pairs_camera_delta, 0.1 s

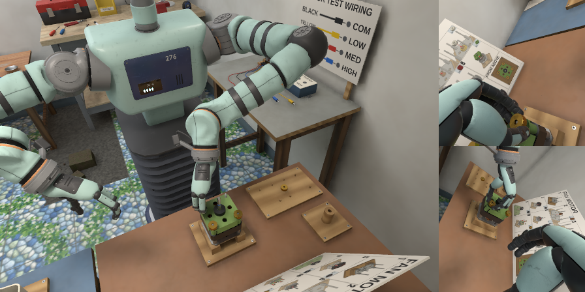R -251 135 550, 5 75 66, 100 2 -9, 65, tips 12 1 104, 20 78 105, 5 79 105. L -42 142 661, 5 74 67, 7 -67 74, 12, tips 15 -28 104, 20 -53 105, 5 -52 105. Base. Camera 664, -5 -75 -66

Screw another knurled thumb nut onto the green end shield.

R: position x=+0 y=+0 z=+0 rotation rx=+0.0 ry=+0.0 rz=+0.1 grip=+1 thumb thumb_x=+0 thumb_y=+0 thumb_z=+0 index index_x=+0 index_y=+1 index_z=+0 middle middle_x=+0 middle_y=+0 middle_z=+0 | L: position x=+1 y=-1 z=+3 rotation rx=+1.6 ry=+20.3 rz=+18.5 grip=-12 thumb thumb_x=-2 thumb_y=-6 thumb_z=-2 index index_x=-1 index_y=+6 index_z=-2 middle middle_x=+0 middle_y=+4 middle_z=-2 | base forward=+0 left=+0 turn_left=+0.0
